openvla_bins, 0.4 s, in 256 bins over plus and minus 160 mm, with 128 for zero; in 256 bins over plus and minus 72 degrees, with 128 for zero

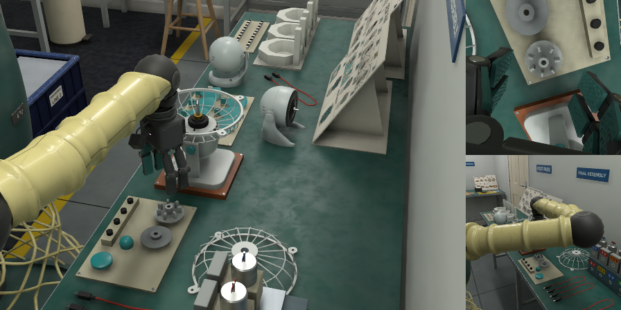R -143 43 1210, 0 82 57, -63 -44 64, 77. Base. Camera 844, -1 -82 -57

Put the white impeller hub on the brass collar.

128 161 154 128 128 128 174 128 128 128
